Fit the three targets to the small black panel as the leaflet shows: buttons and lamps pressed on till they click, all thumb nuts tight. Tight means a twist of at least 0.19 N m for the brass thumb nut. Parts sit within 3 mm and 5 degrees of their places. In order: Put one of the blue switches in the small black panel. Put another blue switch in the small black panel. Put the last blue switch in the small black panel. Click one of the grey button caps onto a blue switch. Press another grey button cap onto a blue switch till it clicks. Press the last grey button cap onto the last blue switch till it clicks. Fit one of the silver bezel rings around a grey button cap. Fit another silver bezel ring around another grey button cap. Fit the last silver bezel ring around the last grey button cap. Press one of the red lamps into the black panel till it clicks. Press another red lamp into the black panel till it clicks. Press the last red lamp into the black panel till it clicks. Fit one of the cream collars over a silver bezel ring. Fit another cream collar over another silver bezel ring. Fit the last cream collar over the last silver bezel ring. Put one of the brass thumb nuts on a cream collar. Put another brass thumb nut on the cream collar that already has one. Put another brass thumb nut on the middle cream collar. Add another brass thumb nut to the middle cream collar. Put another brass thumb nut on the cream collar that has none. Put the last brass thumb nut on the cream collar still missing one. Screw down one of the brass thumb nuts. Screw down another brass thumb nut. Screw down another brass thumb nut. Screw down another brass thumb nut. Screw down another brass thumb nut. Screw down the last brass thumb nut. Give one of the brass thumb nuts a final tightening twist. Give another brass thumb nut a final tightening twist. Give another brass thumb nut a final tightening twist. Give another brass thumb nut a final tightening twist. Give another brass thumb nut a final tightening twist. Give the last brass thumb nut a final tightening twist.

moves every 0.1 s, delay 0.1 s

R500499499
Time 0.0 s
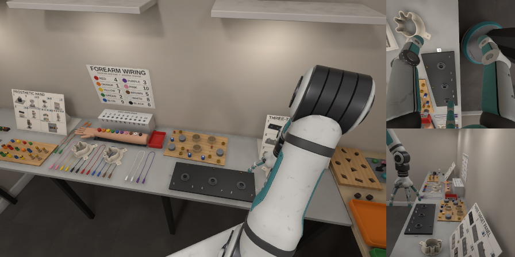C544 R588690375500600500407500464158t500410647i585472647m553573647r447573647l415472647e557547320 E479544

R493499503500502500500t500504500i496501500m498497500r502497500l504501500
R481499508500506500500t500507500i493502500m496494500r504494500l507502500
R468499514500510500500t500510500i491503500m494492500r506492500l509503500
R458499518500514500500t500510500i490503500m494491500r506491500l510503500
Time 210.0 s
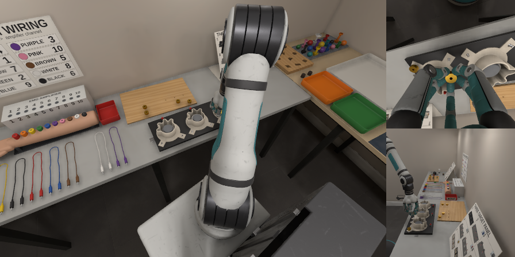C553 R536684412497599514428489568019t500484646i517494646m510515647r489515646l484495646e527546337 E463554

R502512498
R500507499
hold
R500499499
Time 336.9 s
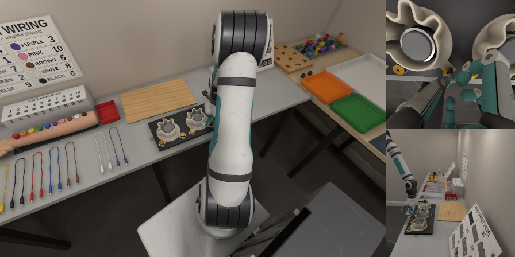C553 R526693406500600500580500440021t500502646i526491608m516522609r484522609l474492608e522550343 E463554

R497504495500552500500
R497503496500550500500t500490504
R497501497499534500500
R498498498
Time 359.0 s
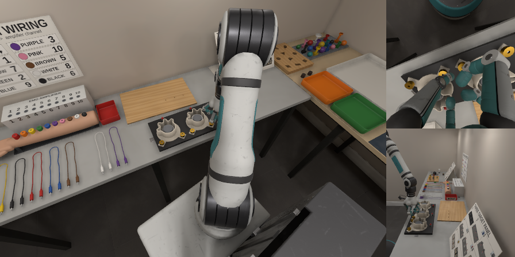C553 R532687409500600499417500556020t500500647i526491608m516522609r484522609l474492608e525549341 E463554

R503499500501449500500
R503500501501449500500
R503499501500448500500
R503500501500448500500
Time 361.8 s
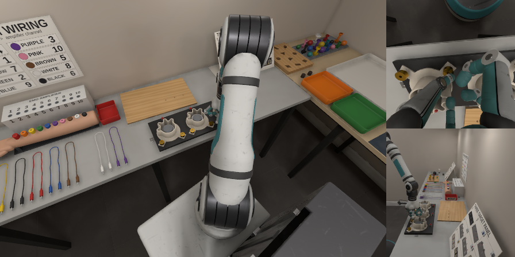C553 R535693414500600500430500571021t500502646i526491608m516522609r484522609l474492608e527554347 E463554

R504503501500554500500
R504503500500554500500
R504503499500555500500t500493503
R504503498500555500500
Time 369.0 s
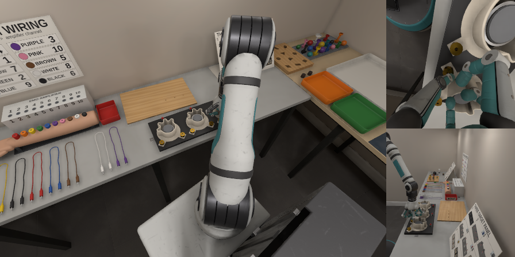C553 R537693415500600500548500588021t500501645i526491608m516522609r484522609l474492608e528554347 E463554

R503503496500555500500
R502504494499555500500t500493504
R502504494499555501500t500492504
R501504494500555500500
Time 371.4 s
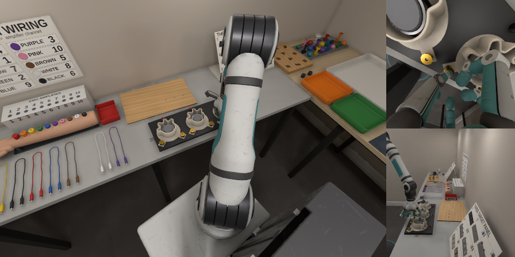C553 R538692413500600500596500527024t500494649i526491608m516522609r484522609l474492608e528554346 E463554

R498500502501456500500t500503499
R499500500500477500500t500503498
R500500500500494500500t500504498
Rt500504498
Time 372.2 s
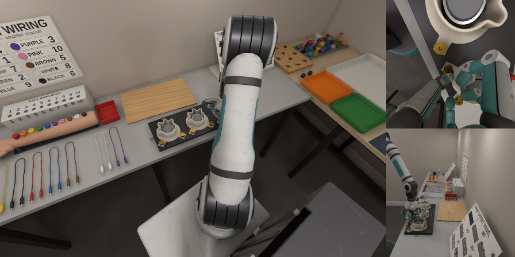C553 R538692414500600500562500579020t500500647i526491608m516522609r484522609l474492608e528554347 E463554

R497499500500447500500
R497499499500447501500
R496499499500447501500
R496499498500446500500
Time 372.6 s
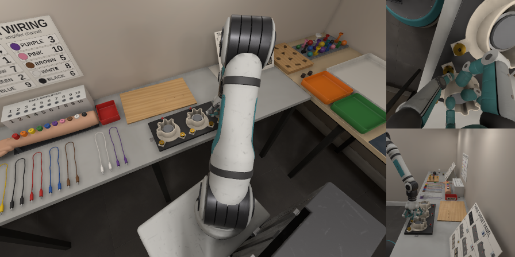C553 R536692414500600500489500599020t500500647i526491608m516522609r484522609l474492608e527554347 E463554

R497499497501446500500
R498499496501447500500
R498499496500447500500
R498499496500446500500
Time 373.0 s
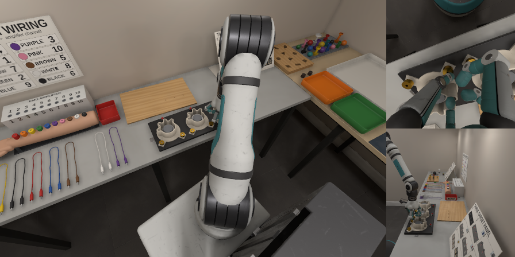C553 R535692413500600500421500561020t500500647i526491608m516522609r484522609l474492608e527553346 E463554

R499499496500447500500
R500499496500448500500
R500499495500448500500
R501499495500449500500
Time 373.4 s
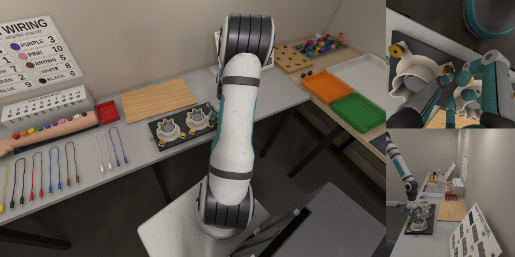C553 R534692412500600500403500477020t500500647i526491608m516522609r484522609l474492608e526553346 E463554

R502499496500449500500
R503499497500449500500
R503499497500449500500
R502501497500460501500
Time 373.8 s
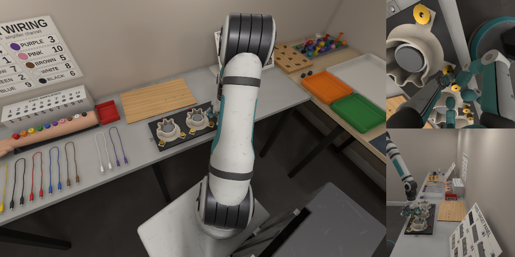C553 R535692411500600499438500421020t500500647i526491608m516522609r484522609l474492608e527552345 E463554

R501504498501480501500
R500504499501507500500
R498504499500532500500
R497504500499547500500
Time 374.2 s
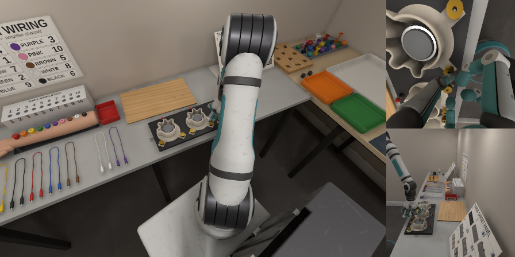C553 R535693411500600501450500413021t500502646i526491608m516522609r484522609l474492608e527553346 E463554

R497504500499552500500
R497504501500553500500t500497502
R498503502500553500500t500496502
R498503502500552500500
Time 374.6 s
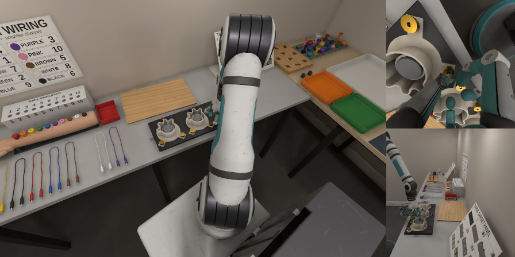C553 R535693412500600500404500471022t500502645i526491608m516522609r484522609l474492608e526553346 E463554

R499503502500553500500t500495503
R500503503500554500500t500495503
R501504503500555501500t500495503
R501504502500555501500t500494503
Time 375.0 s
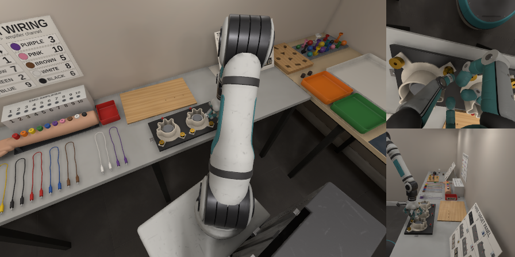C553 R535693414500600500411500546021t500502646i526491608m516522609r484522609l474492608e527554347 E463554

R502504502499555500500
R503504501499555500500t500493503
R504504500500555500500t500493504
R504504499500555500500
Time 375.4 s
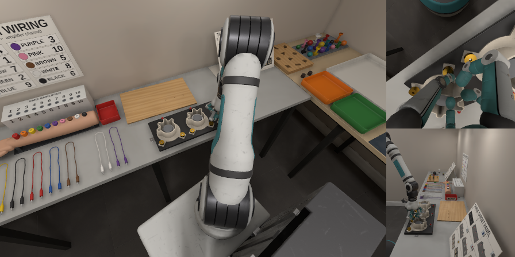C553 R536693415500600500472500596021t500501645i526491608m516522609r484522609l474492608e527554348 E463554

R504504499500555500500t500493504
R504504498500555500500t500492504
R504504497500555500500
R503504496499555500500t500492504
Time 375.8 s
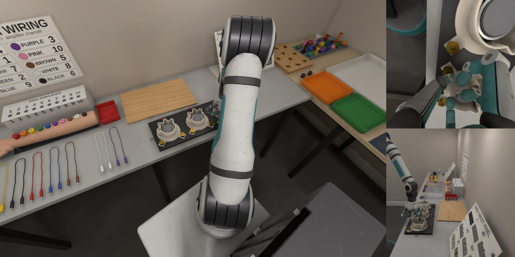C553 R537693415500600501550500587021t500501646i526491608m516522609r484522609l474492608e528554347 E463554

R502504495499555500500t500492504
R502504494500554500500
R501504493500554500500t500491504
R500504493499555500500t500491505
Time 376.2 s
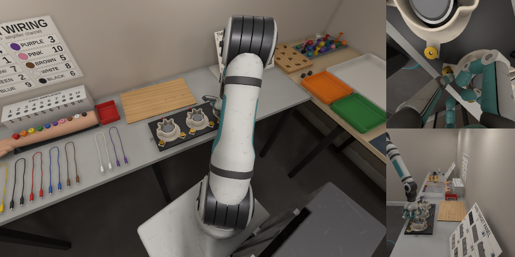C553 R538693413500600501597500525021t500501646i526491608m516522609r484522609l474492608e528554347 E463554

R499504494499554500500
R499504494500553500500
R498504494500553500500t500490505
R497505494500553501500
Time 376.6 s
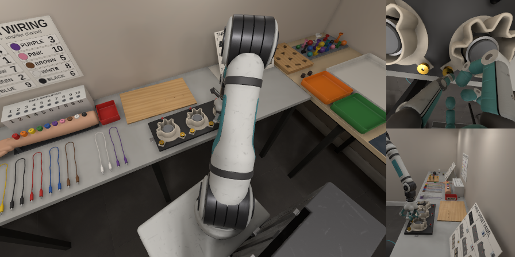C553 R538693412500600500586500449021t500502646i526491608m516522609r484522609l474492608e528553346 E463554

R496505495500552501500
R495505496499552500500t500489505
R495503497499544500500
R497500497499525500500
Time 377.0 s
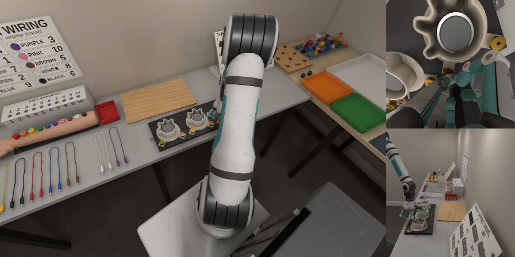C553 R537693411500600500528500404021t500502646i526491608m516522609r484522609l474492608e528553346 E463554

R498498498500501500500t500489505
R500499500500474500500t500490504
R502500501500460500500
R502501501500471501500t500496501
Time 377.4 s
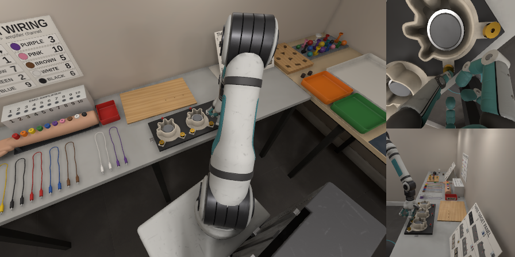C553 R537692410500600500540500408024t500495649i526491608m516522609r484522609l474492608e528552345 E463554

R501501500t500495502
Rt500499501
hold
R500501500500497499500t500500501
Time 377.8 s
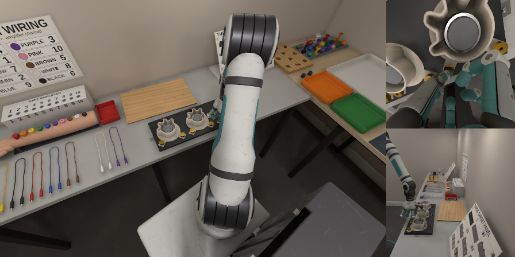C553 R537692411499600500555500417024t500494649i526491608m516522609r484522609l474492608e528552345 E463554

R501501500500479499500
R503501501500460500500t500501500
R503501502500451501500t500501499
R502501502500449500500t500502498
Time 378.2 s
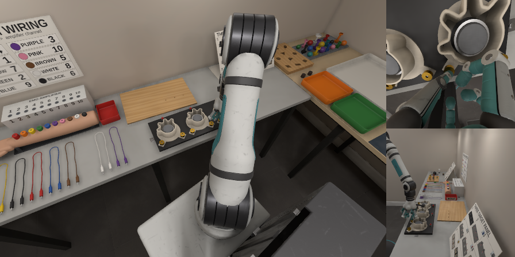C553 R538692411500600500583500445023t500495650i526491608m516522609r484522609l474492608e528553346 E463554

R502501503500448500500
R501500503500447500500t500503498
R500500503501447500500
R498499503501446500500t500502499
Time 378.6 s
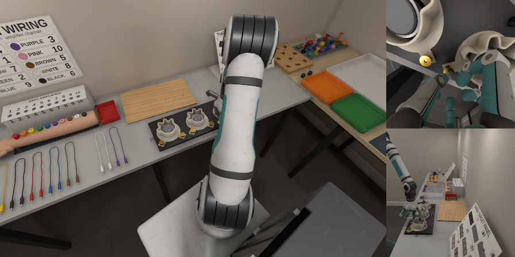C553 R538693413500600500596500529021t500498647i526491608m516522609r484522609l474492608e528554346 E463554

R498499502500446500500t500502499
R498499501500447500500
R497499501500447500500t500501500
R496499501500446500500
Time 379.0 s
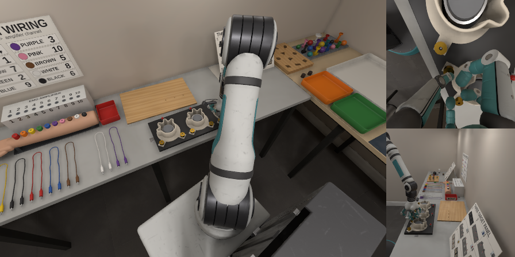C553 R537693414500600500554500584020t500500646i526491608m516522609r484522609l474492608e528554347 E463554

R496500500500446500500
R497500499500447500500
R497499498500447500500
R497499497500446500500
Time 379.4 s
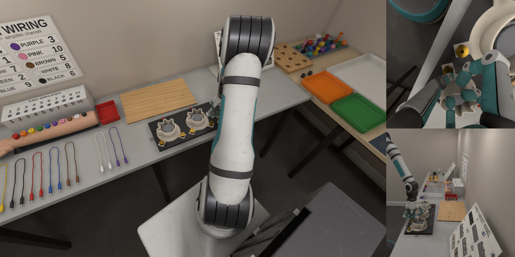C553 R536693414500600500477500597020t500500647i526491608m516522609r484522609l474492608e527554347 E463554

R497499497500446500500
R497499496500447500500
R498499496500447500500
R499499496500450500500
